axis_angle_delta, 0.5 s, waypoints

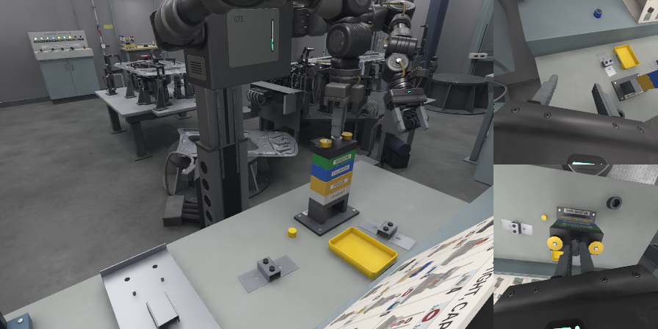R 533 -74 267, 0 0 -100, -31 95 0, 15. L 582 235 218, 62 -36 -70, -50 -86 0, 66. Base. Camera 953 -681 528, -71 54 -45, 61 79 -2

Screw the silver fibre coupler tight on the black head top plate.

right position: 0.0 0.0 0.0; rotation: 0.14 0.00 0.99 0.5; gripper: 2.6
left position: 0.0 0.0 0.0; rotation: 0.16 -0.26 -0.95 0.1
base: 0.0 0.0 0.0
